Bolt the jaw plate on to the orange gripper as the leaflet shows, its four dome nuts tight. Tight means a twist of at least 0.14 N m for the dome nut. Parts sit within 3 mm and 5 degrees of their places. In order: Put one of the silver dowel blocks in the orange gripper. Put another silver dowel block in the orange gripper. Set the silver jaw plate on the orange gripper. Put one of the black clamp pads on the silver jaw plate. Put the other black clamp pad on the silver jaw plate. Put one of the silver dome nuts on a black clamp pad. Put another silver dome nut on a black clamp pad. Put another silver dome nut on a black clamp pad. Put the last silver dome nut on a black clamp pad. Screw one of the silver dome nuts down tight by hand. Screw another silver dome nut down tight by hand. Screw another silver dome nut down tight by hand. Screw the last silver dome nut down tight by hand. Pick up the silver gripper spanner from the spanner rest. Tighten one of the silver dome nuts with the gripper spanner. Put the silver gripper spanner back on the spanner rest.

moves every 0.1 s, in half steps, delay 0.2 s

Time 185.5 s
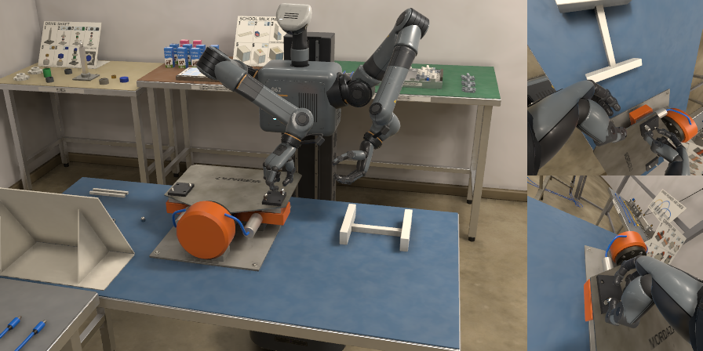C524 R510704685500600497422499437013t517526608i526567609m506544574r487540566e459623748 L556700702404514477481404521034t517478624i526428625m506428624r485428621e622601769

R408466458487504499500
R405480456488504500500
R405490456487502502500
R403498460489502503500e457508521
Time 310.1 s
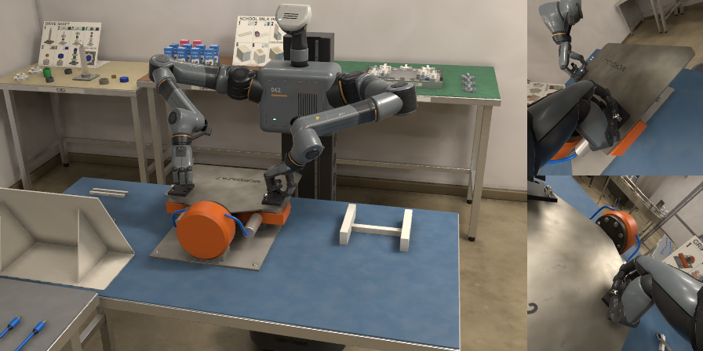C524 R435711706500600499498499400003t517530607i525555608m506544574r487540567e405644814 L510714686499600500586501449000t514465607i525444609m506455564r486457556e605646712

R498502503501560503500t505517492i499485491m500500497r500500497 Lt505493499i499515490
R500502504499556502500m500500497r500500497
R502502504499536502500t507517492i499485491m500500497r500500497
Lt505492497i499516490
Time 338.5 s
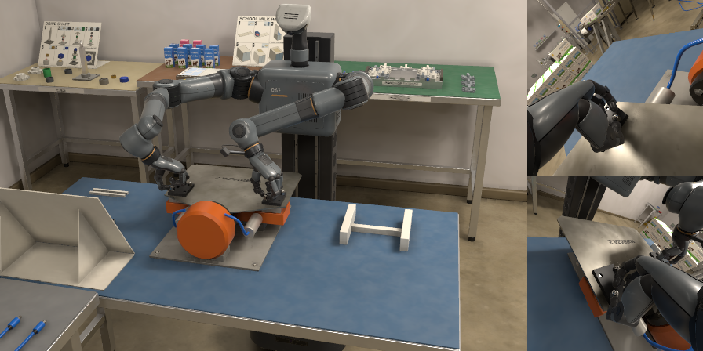C524 R425710698500600500596500527008t517529608i525564609m506544575r487540567e414655774 L500713680500600500422500563008t517471608i525437609m506456575r487460567e566639711

R500504500t500498500i499495500 Lt500497500i500505500
Ri500495500 Lt500503500i499505500
R502500501499506502500i500495500 L502500501500506500500t501499498i500503498m500500499r500500499
R498500499499536502500i500495500 L501500498500540500500t501494497i499505496m500500497r500500497
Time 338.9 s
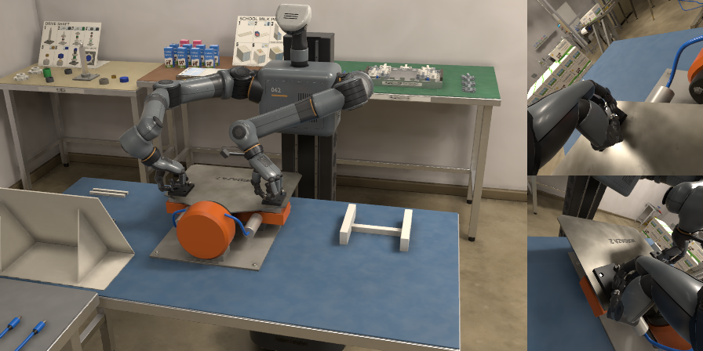C524 R425711698500600500596500527004t517531608i525558609m506544575r487540567e414656774 L499714680500600500422500563002t517467608i525442609m506456575r487460567e566640711

R497500498499570502500t501504499i500497498m500500499 L499500497500578500500t501493497
R496502500499586502500t501508497i499495496m500500497r500500497e467476574 L499498497500596500500t501495498i500503498m500500497r500500497e577476497
R496502500500590500500t502511496i500492494 L499498497500600500500t501495498i500504498m500500497r500500497
R497502498500592500500m500500497r500500497 L498498496500600500500t501494498i499505497m500500497r500500497
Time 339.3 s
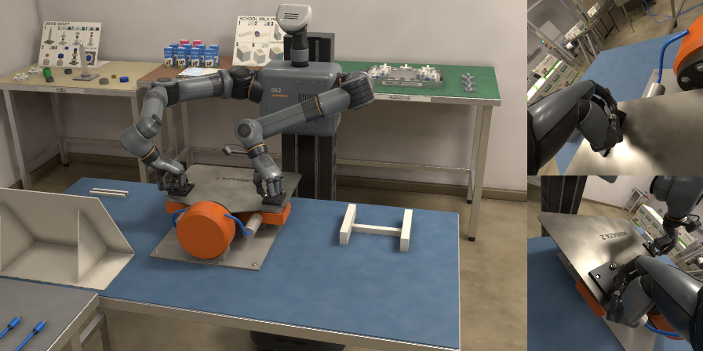C524 R425711698499600500600501502004t517529608i525555610m506544575r487540567e411655780 L500714679500600500443500582001t517468607i525444608m506456572r487460564e572639710

R496500500497592501500t502510496i499490495m500500497r500500497 L498498496499600502500t501493497i499506496m500500497r500500497e585492510
R495500501496590502500m500500497r500500497 L498498496499600502500t502492497i500507496m500500497r500500497
R493502500499590502500m500500497r500500497 L497496498500600500500m500500497
R493502500499584502500i499491495m500500497r500500497 L497496498500594500500t502491497i499509496m500500497r500499498e556496515
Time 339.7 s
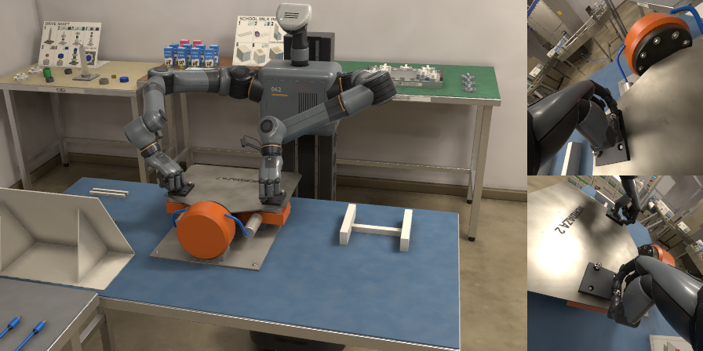C524 R424711698499600501580501440001t516532607i525554608m506544571r487541563e406648796 L499714679500600501513499599001t517467607i525444608m506456569r487460561e589636710

R492502502497578501500 L497498498499586502500m500500497r500499498
R493502503497570501500m500500497r500501498 L496498500499578502500m500499498e516476512
R495502501499562502500 L496498500500568500500
R495500501499556502500 L497498498500560500500m500499499r500498499
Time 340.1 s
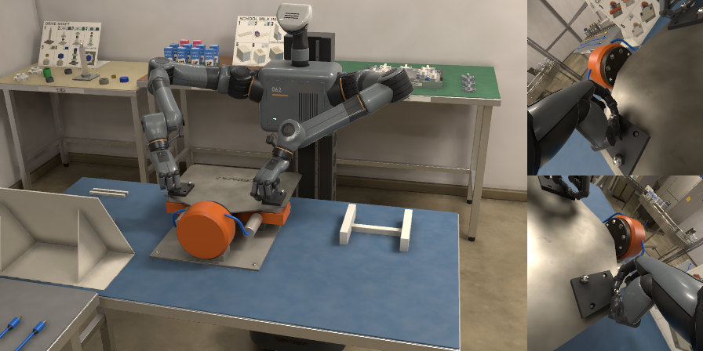C524 R423711698500600501531501405001t516532607i525554608m506544567r487541559e405644807 L499714679501600500573499568000t517466607i525444609m506456565r487459558e600635713

R495500504499554502500t503510496m500501498r500501499 L497498498500558500500
R495500504499556502500 L496498500500560500500e503542488
R495500504499558502500e500502488 L496498500500564500500e510584480
R496500502499560502500 L497498501500568500500e504602479
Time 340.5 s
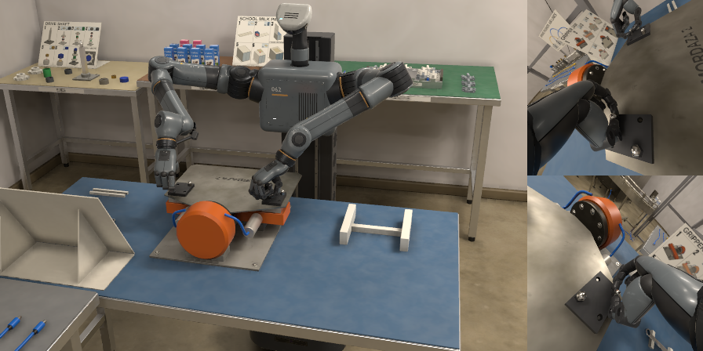C524 R423711698500600500488500401001t516532607i525554609m506544564r487542558e405644809 L498714679501600500596500527000t516466607i525444609m506455563r486457556e599631714

R495500504501572503500 L499498502501580498500
R497500505501584503500 L499500502501592498500
R497500505499588502500 L498500503501598498500
R499498506499588502500 L498500503500590500500
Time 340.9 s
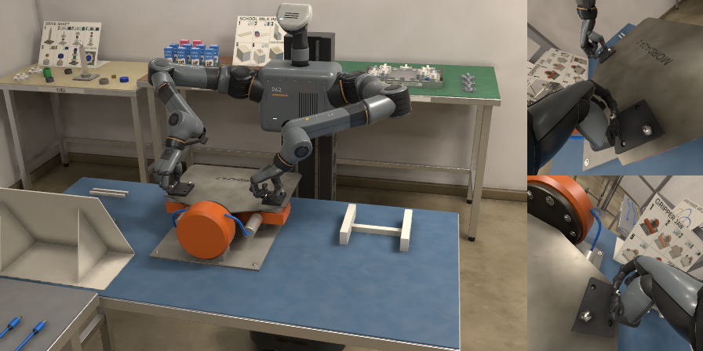C524 R423711699500600500445500417001t516532607i525554609m506545563r486542557e405645804 L498714679500600500597500476001t516467607i525444609m506455563r486457556e598649710

R499498506501590503500e519512427 L498500503501556498500
R499498506501582503500 Le473502498
R500498504501550503500 L501498503499504497500
hold
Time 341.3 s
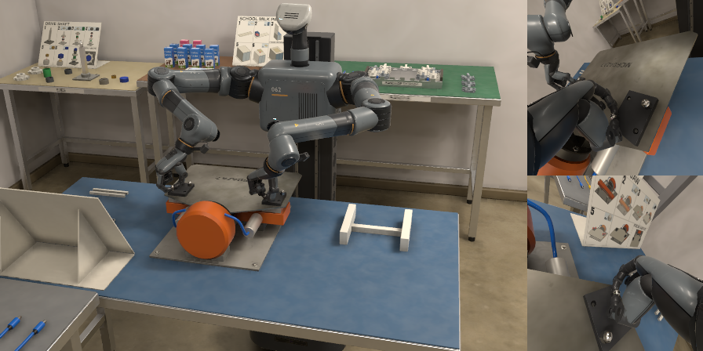C524 R423711699501600499405500468001t516532607i525554609m506545563r487542557e407649790 L497714679499600500567501426001t516467607i525444609m506455563r486457556e584657707

Rt503508497i499492496r500501499
Rt503509496i499491495
Rt503510496
Ri499491494
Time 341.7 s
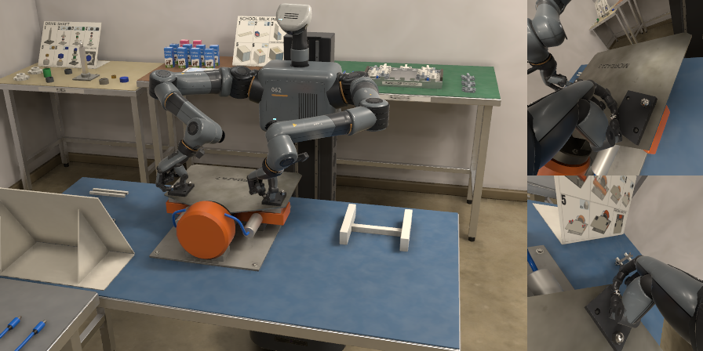C524 R423711700500600500401500490001t516532607i525554609m506545563r486543557e409650784 L497714679500600500566500425001t516467607i525444609m506455563r486457556e583656707

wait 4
R498494503t502507497i499493496 L498494503t502493497i499506496
R498490503t501502499i500498499 L498490503t501498499i500502499
Rt500499500i500501500 Lt500501500i500499500
R499492502500494500500t500499500i500501500 L499492502499492502500t500501500i500499500
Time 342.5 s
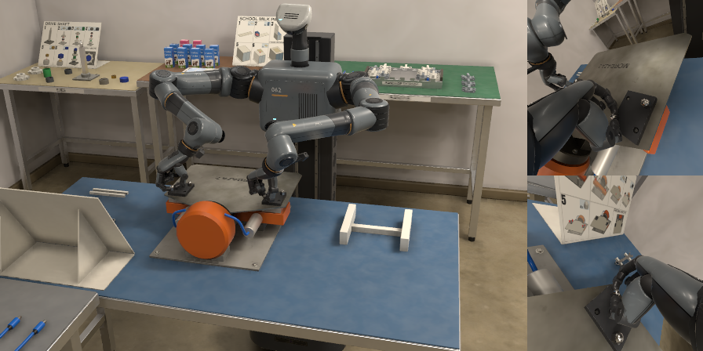C524 R423711700500600500401500490002t516531608i525554609m506545563r486543556e409650784 L497714679500600500566500425001t516467607i525444609m506455563r486457556e583656707

R499494502500462500500t500499499i500502499 L500492500500458500500t500502499i500498499
R498498499499430497500t500498499i500502499 L503498499500422500500t500502500i500497500e575474511
R501502498500414496500t500495501i500507500m500499502r500499502 L503500499500406500500t501504500i501494500m500501502r500501502
R501500498499410497500t501495500i501507500m500500506r500499505 L504500498499402502500m500501506r500501505
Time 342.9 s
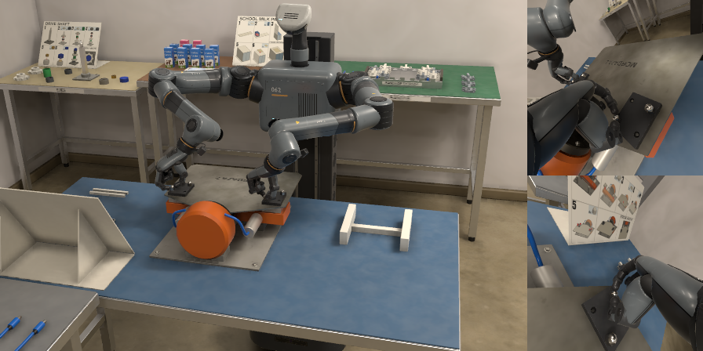C524 R422710700499600500404499472005t516529608i525556609m506545563r486543556e408649787 L497713679501600500580500440005t516470607i525442609m506455563r486457556e587655707

R499500497499418497500t501498500m500500506r500499505e489478564 L501498498499412502500t501501500m500502507r500501505e549438520
R499502497499428497500t501502500m500500506r500499505 L503500499501422503500t500499500m500501507r500501505
R502502497499434497500t500504500m500500505r500499505 L503500499501428503500m500500505r500501505
R504502498499436497500m500499505r500499504 L504504500499430502500t500499500m500499504r500501504e506456513
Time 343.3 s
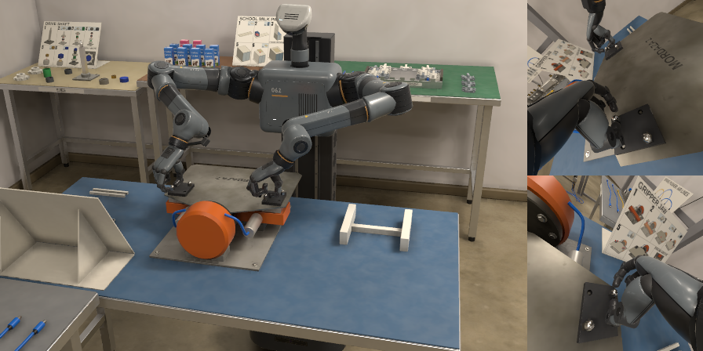C524 R422710699500600500437500422012t517525608i525563609m506545569r487542561e405646801 L497712679501600500600499502009t517472607i525437609m506457570r487458561e600645711

R502498497498436499500t500502500r500499503 L503500499499430502500r500501503
R501500498499434497500 L502500501499428502500
R501502498501430498500 L503500502499422502500
R501500498501426498500 L502500501499416502500e480508490
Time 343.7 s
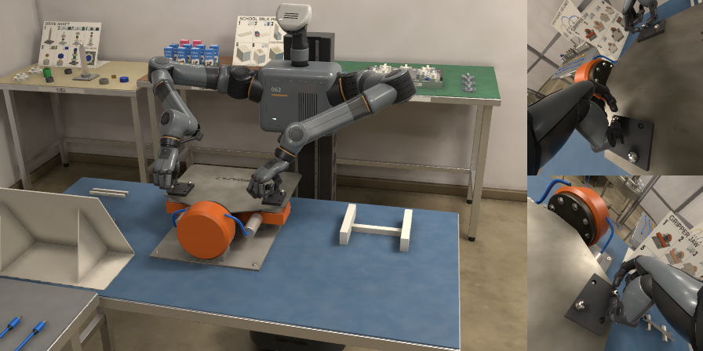C524 R422710698499600500480500402009t517528608i525564609m506543575r487541566e405644808 L498713679501600500586499552009t517471608i525437609m506456574r487460566e603636713

R501500498501422498500 L502500501501414503500
R504500498499424497500 L502500501500416500500
R505500499501422498500 L502502501501412498500e437504485
R505498499501414498500 L502502501500404500500
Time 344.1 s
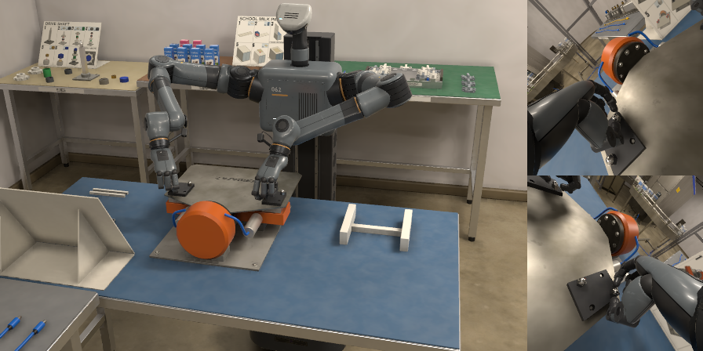C524 R423710698499600500533500406008t517528608i525564609m506543575r487540566e405643808 L499712679499600500541500591009t517471608i525437609m506456575r487460566e599639711

R506500501502410497500 L501500503500402500500e415502490
R506500501502408497500 L502500504501402498500
R504500500502408497500 L501500505501400498500
R503500502503410499500e527526418 L501504505503400499500e414514504
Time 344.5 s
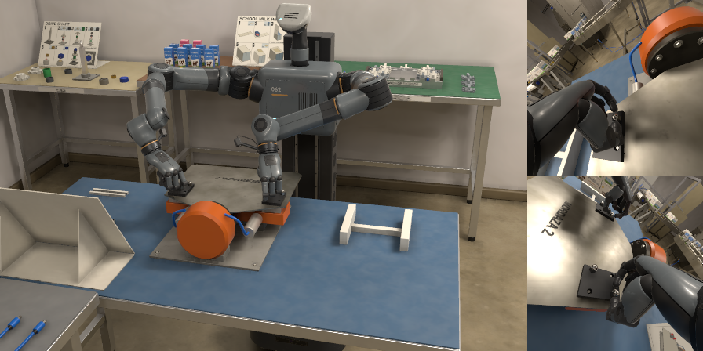C524 R424710698500600499582500443008t517529608i525564609m506543575r487540566e406647798 L499712679499600500472500596009t517471608i525437609m506456575r487460566e584640709

R505500503503410499500 L500502504503424499500
R504498505503410499500 L500498504502466497500e468496506
R504498505503432502500
R502498501503468502500
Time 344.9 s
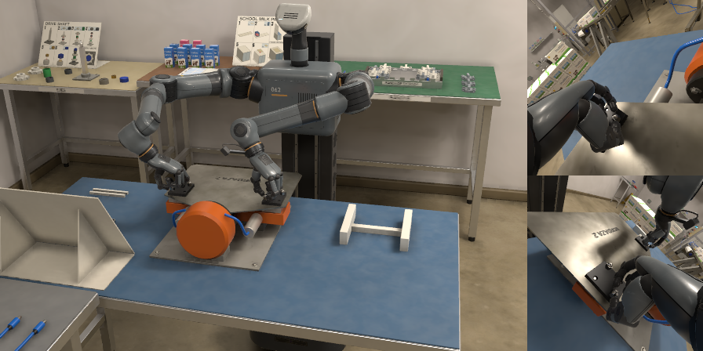C524 R424710698501600499600499505008t517529608i525564609m506543575r487540566e410653781 L499713680499600500423500564009t517471608i525437609m506456575r487460566e568643709

R499500502 L502500501500500500500
hold
hold
hold
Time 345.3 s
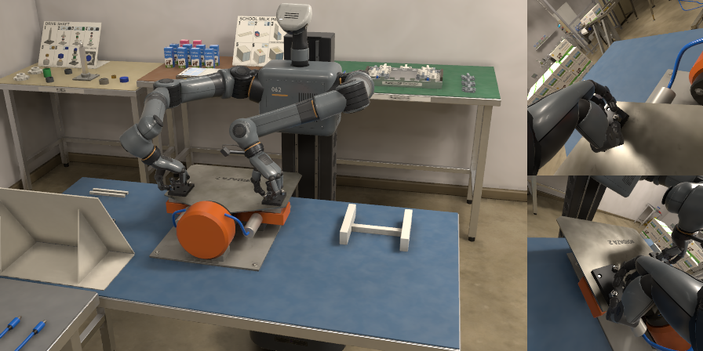C524 R425710698501600500596499527008t517529608i525564609m506543575r487540566e414655773 L500713680500600500422500563009t517471608i525437609m506456575r487460566e567642710

hold
hold
hold
L498500499
hold
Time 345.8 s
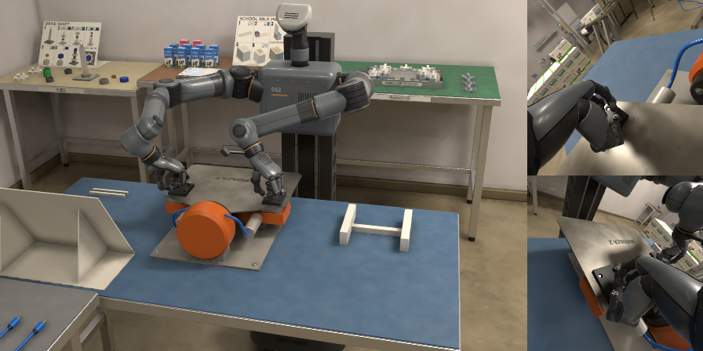C524 R425710698500600500596500527008t517529608i525564609m506543575r487540566e414655773 L500713680500600500422500563009t517471608i525437609m506456575r487460566e567642710

L501500498
hold
hold
R502504501t501502500i500497500 L501504503t501497500i500503500
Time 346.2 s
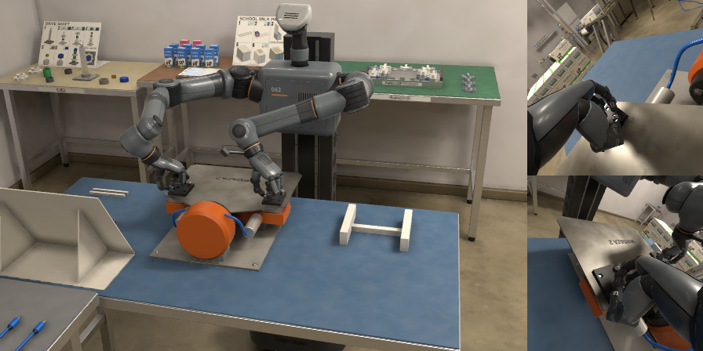C524 R425710698500600500596500527008t517529608i525564609m506543575r487540566e414655773 L499713680500600500422500563009t517471608i525437609m506456575r487460566e566642710

R502506501t500504500i499495500 L499508502t500496500i499505500
R500506500 L500506500t500496500
Rt500498499i499495500 Lt500497500i500505500
Ri499495500 Lt500502500i499505500
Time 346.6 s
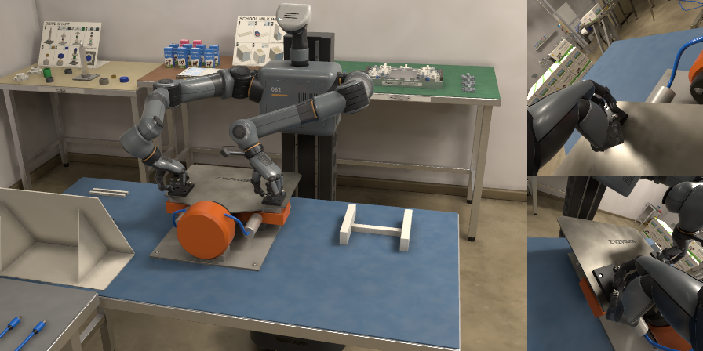C524 R425711698500600500596500527006t517530608i525561609m506543575r487540566e414655774 L499714680500600500422500563005t517469608i525439609m506456575r487460566e566643710

R502500501499504502500i499495500 L502500501500506500500t501499499i500502499
R500500500499536502500t500501500i500499499 L501500498500540500500t501496497i500504496m500500497r500500497
R497500498499570502500t501505499i500497497m500500498r500500499e469482558 L499500497500578500500t501496498i500502497e558476498
R496500500499586502500t501508498i500494496m500500497r500500497 L499498497500596500500i500503498m500500497r500500497
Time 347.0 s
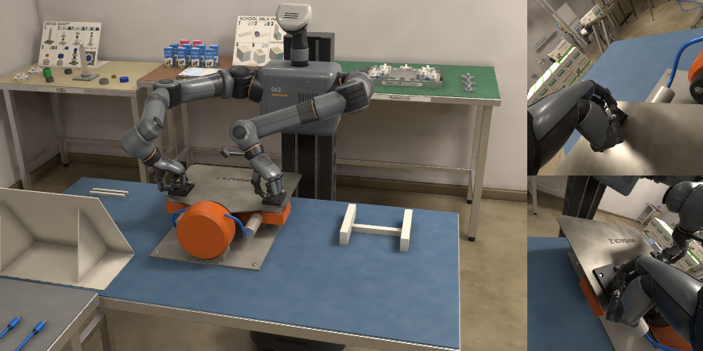C524 R425711698500600500596500526004t517528607i525555609m506543575r487540566e414655774 L500714680500600500423500564003t517469608i525443610m506456575r487460566e567643710

R496500500497590501500t501509496i499492495m500500497 L499496497500600500500t501496499i500504498m500500497r500500497
R496500500497592501500m500500497r500500497 L499496497499600502500t501495498i500505497m500500497r500500497e587488506
R496500500497592501500t502509497i499491496m500500497r500500497 L498496496499600502500t501494498i500506497m500500497r500500497
R495500501499592502500m500500497e491460569 L498496496499600502500i500507496m500500497r500500497
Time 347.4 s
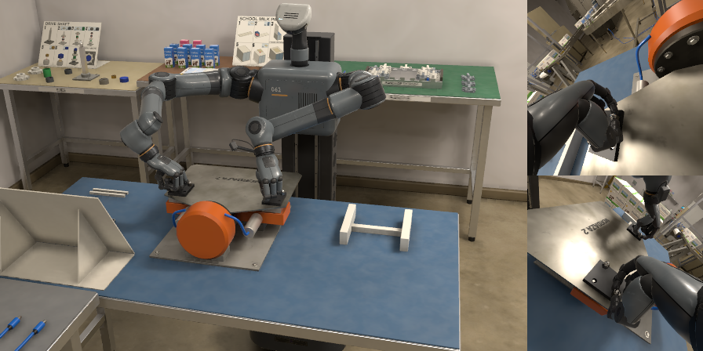C524 R424711698499600500595501470001t517531607i525555608m506544572r487540564e408651788 L499714679501600501477500597002t517468607i525443609m506456571r487460562e581639709

R493500500499590502500m500500497r500500497 L497496498499600502500t501493497m500500497
R493502500497584501500 L497498498499594502500m500500497r500499498e553492516
R493502503497578501500m500500497r500501497 L497498498500586500500t501491497i499510495m500500497
R493502503497572501500 L496496500500578500500r500499499
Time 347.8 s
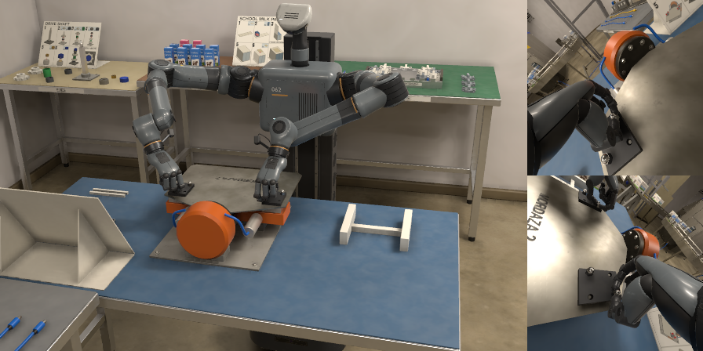C524 R424711698499600501556501417001t516532607i525554608m506544568r487540561e405644802 L499714679500600501548499588001t517467607i525443609m506456567r487460559e598638711

R495502501497562501500 L496498500499568502500m500499498r500499499e499470509
R496500502499556502500m500501498r500501499 L497498498499562502500r500499499
R496500502499556502500 L497498498500560500500e490500497
R496502502499558502500 L497498498498560499500e504550486
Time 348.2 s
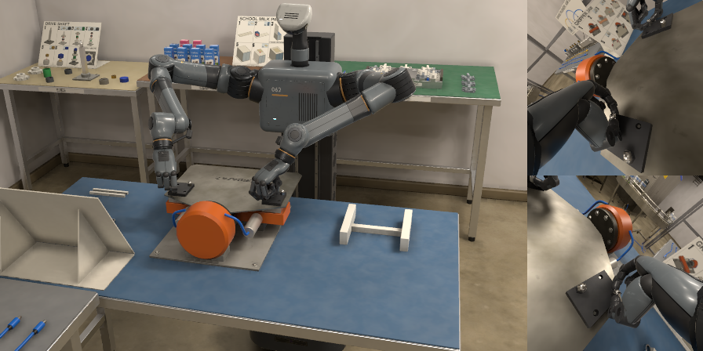C524 R423711698500600500508500400001t516532607i525554608m506544565r487541558e405642808 L498714679500600500589500546000t516466607i525444609m506455564r487458557e601634714

R495500504499558502500 L497498501498564499500e507584481
R495500504499562502500 L497498501501568498500e494598480
R497500505499574502500 L497498501501582498500
R497500505501584503500 L497498501501594498500
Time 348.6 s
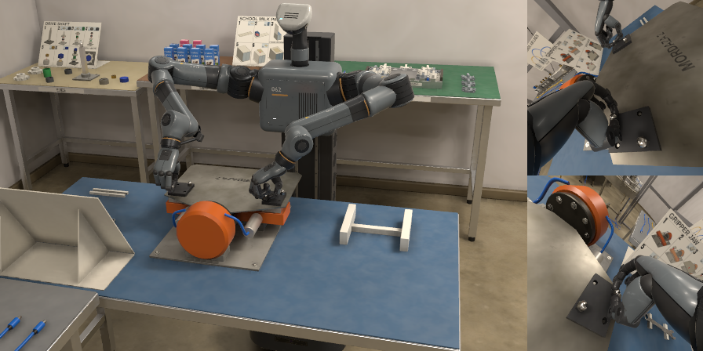C524 R423711698500600500467500406001t516532607i525555609m506545564r487542557e405644807 L498714679500600499600500503001t516467607i525444609m506455563r486458557e601642712

R497500505501588503500 L498498503501600498500
R499500506499590502500e515512429 L498498503501588498500
R499498506499590502500 L499500502501552498500
R500498504501578503500 L499498502
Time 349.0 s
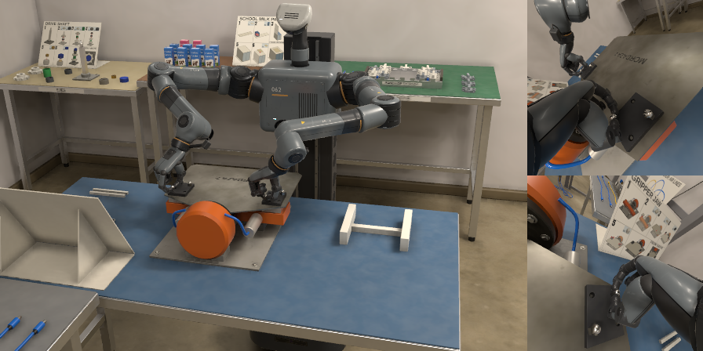C524 R423711699500600500420500440001t516532607i525554609m506545564r487542557e406647797 L498714679500600500581500442001t516467607i525444609m506455563r486458557e590656708

R500498504501544503500
R501498503502514501500
hold
hold
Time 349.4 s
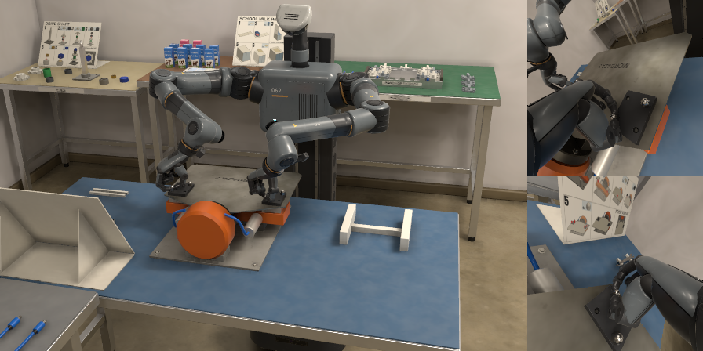C524 R423712700500600500401500489001t516532607i525554609m506545564r487542557e409650785 L497714679500600500566501425001t516467607i525444609m506455563r486458557e583658707

R499494502t502506498i500494497 L499494502t502494498i500506497
R499490502t501501499i500498499 L499492502t500499499i500502499
Rt500499500i500501500 L499490502t500501500i500499500
R498492503498494499500t500499499i500501499 L499492502500494500500t500501499i500499499e504492500
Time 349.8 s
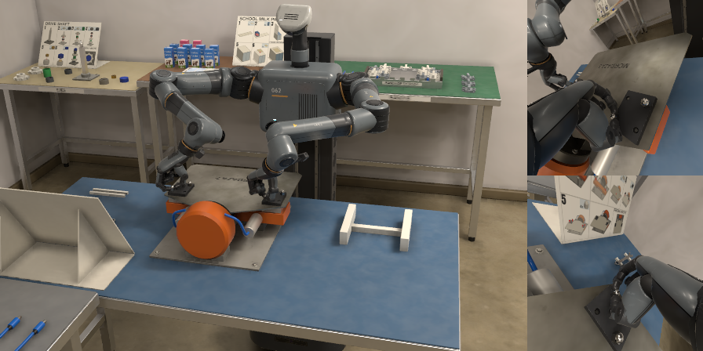C524 R423711700500600500401500490001t516531607i525554609m506545564r487542557e409650784 L497714679500600500566500425001t516467607i525444609m506455563r486458557e583658707

R497494501498464499500t500498499i500502499 L500492500500460500500t500502500i500498499e538482502
R498500499499430497500t500498500i500503500 L504498498498422499500t500502500i500498500e575476508
R501502498501414498500t501495500i501508500m500499503r500499502 L505502499500404500500t500505501i500494500m500501503r500501502
R501502498501410498500m500500506r500499505 L504500498499400502500t501503500m500502507r500501505e575454520
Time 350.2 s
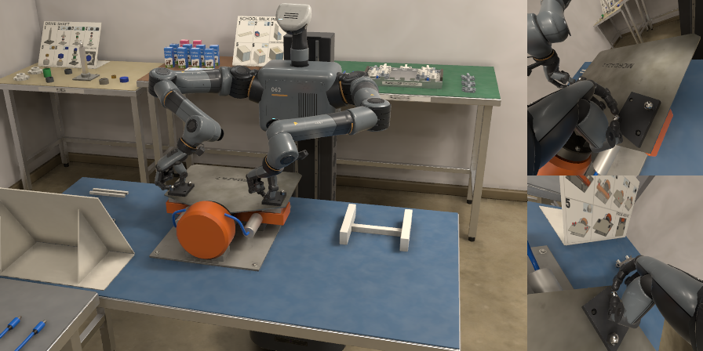C524 R422710700500600500402500479004t516529607i525556609m506545564r487542557e408648787 L497713679500600500574500433004t516469607i525443609m506455563r486458557e586656707

R502502497499418497500t501499500m500499507r500499505 L504500498499412502500t501500500m500502507r500502506e549434520
R501502498499428497500t500503500m500500506r500499506 L503500499501422503500m500500507r500501506
R501502498499434497500t500504500m500500505r500499505 L503500499501428503500m500499505r500501505
R502500497499436497500 L502500501499430502500e510464511
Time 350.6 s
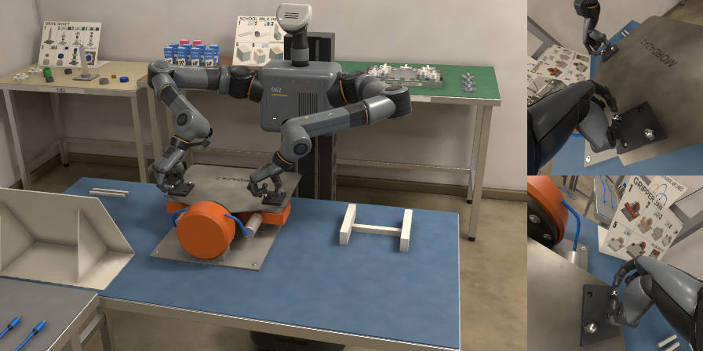C524 R422710699499600500432500426012t517525607i525563609m506544569r487541561e405645801 L498713679501600500600499495009t517473608i525437609m506457569r487459561e601646711

R502500497499438497500 L503500502499432502500m500500502r500500502
R501500498499436497500m500500501 L503500502499430502500
R501500498501430498500 L503502499502422501500
R501500498501424498500 L502500501502414501500e476508490
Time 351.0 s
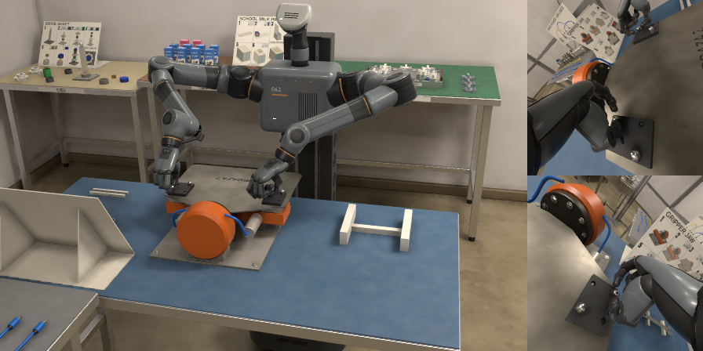C524 R422710698499600500474500404009t517528607i525564609m506544574r487540566e405643808 L498713679500600500589500546009t517471608i525437609m506456574r487460566e603639713

R501500498501424498500 L502500501500414500500
R501500498501424498500 L502498501498416499500
R504500498501420498500 L502500501500412500500e437504485
R507500500502414497500 L502500501500406500500
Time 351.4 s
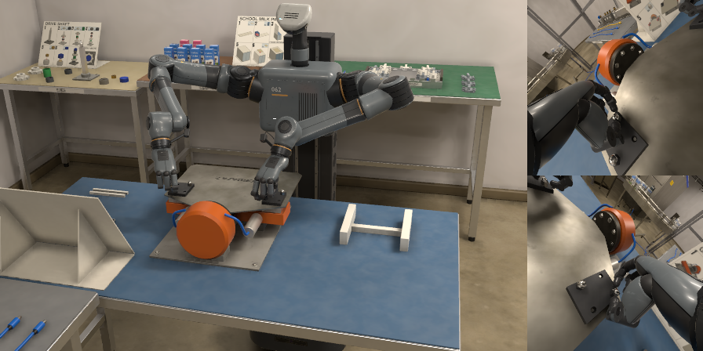C524 R423710698499600500526500403008t517529607i525564609m506544575r487540566e405642808 L499713679500600501548499588008t517471608i525437609m506456575r487460567e599641711

R507498500502410497500 L501500503500400500500e413504489
R506500501502408497500 L501502505501400498500
R505500503501408498500e517528422 L501500505501400498500
R505500503503408499500 L501502505504400498500e413506505
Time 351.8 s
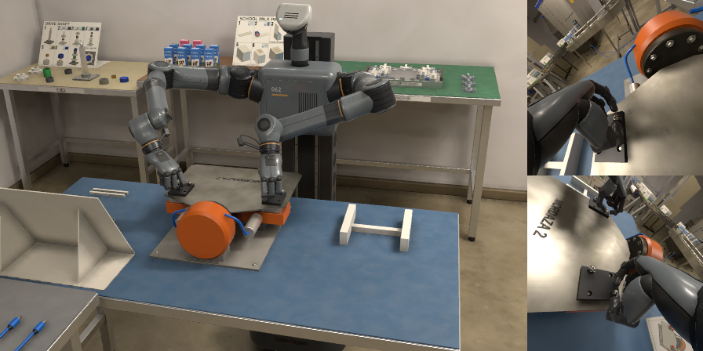C524 R423710698499600499577500436008t517529607i525564609m506544575r487540566e406646797 L499713679499600500481500598008t517471608i525437609m506456575r487460567e584642709

R503498502503410499500 L501500505502426497500e428488510
R503500502503410499500 L500500504501466498500
R502498504503432499500
R502498504503468502500
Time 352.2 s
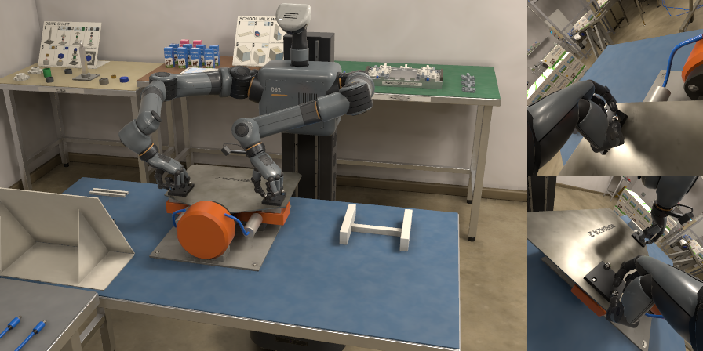C524 R424710698500600499600500497008t517529607i525564609m506544575r487540566e410652781 L499713680500600500425500566008t517471608i525437609m506456575r487460567e568643709

hold
hold
hold
hold
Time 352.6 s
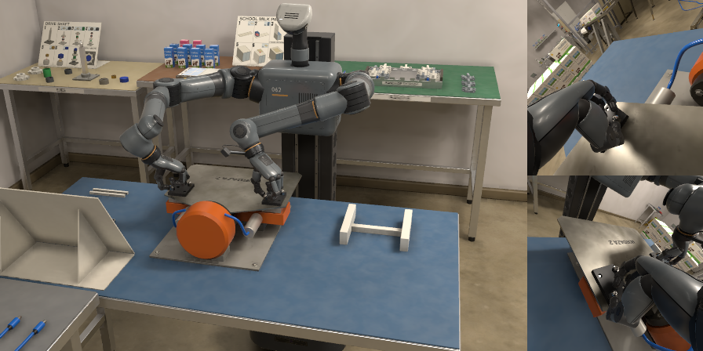C524 R425710698500600499596500528008t517529607i525564609m506544575r487540566e414654774 L500713680500600500422500563008t517471608i525437609m506456575r487460567e567643710

R503500499 Li500501500
R502504501t500504500i499495500 L502502501t500496500i499505500
R500508500 L500506500
Ri499495500 L500506500t500496500i499505500
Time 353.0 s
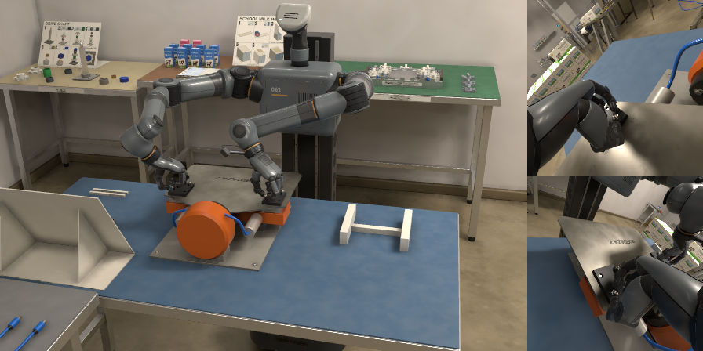C524 R425710698500600500596500528008t517529607i525564609m506544575r487540566e414654774 L499713680500600500422500563008t517471608i525437609m506456575r487460567e567643710

Rt500498500i499495500 Lt500502500i499505500
Rt500497500i499495500 Lt501501499i500502499
R502500501500506500500t500499500i500499500 L500502500500506500500t501496498i500504497m500500498r500500498
R497502501500538500500t501504499i500498498m500500499r500500499e483490532 L500502500500540500500t501491496i499506495m500500497r500500497
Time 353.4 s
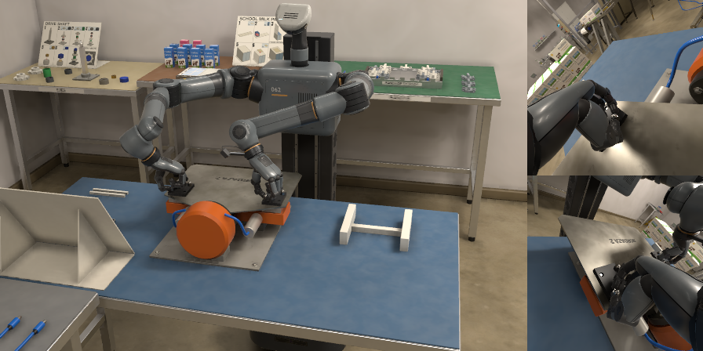C524 R425711698500600500596500528003t517531607i525558609m506544575r487540566e414654773 L499714680500600500422500563003t517469608i525442610m506456575r487460567e567643710

R496502500499570502500t501508497i500495496m500500497r500500497 L499500497500578500500t501494498i500505497m500500497r500500497
R497500501499586502500t501506498i500496497 L499498497498596499500t501493498i499507497m500500497r500500497e575476499
R498500499499590502500i500495497m500500497r500500497 L501498498498598499500t501493498i499508497m500500497r500500497
R498500499497590501500t502506498i500494497m500500497r500500497e476468582 L499498497500598500500t501492497i499508496m500500497r500500497
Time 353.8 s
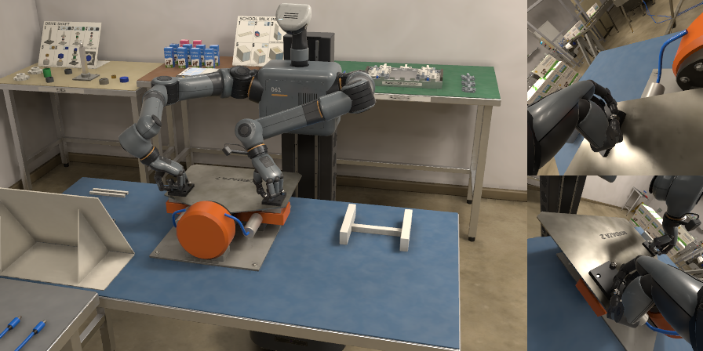C524 R424711698499600500600501502002t517532607i525556608m506544574r487540565e411653780 L499714679500600500444500583002t517468606i525443608m506456572r487460564e573642709

R496500500497590501500t502507497i500493496m500500497r500500497 L499500497500600500500t501491497i499509495m500500497r500500497
R495500501499590502500t502507497m500500497r500500497 L499500497500600500500t501490496i499510494m500500497e581494514
R495502501499590502500m500500497r500500497 L498500499500600500500t502490496m500500497r500499497
R495502501497586501500m500500497 L498500499500594500500
